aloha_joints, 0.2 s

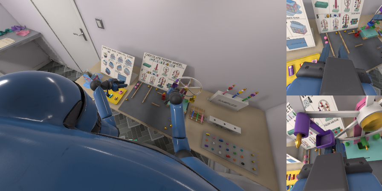R joints -28 12 100 -16 -59 39, 631 16 185, 80 16 -57, -3 -95 -30, 15. L joints 48 3 116 55 -94 -58, 483 393 217, 76 -38 -53, -45 -89 0, 33. Torso joints 710. Base. Camera 93 31 823, 49 24 -84, 44 -90 0
[0.843, 0.053, 2.025, 0.964, -1.637, -1.007, 0.35, -0.484, 0.212, 1.747, -0.273, -1.035, 0.687, 0.16, 0.710, 0.000, 0.000, 0.000]

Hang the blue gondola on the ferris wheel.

[0.843, 0.053, 2.025, 0.964, -1.637, -1.007, 0.35, -0.488, 0.213, 1.744, -0.284, -1.037, 0.701, 0.36, 0.710, 0.000, 0.000, 0.000]
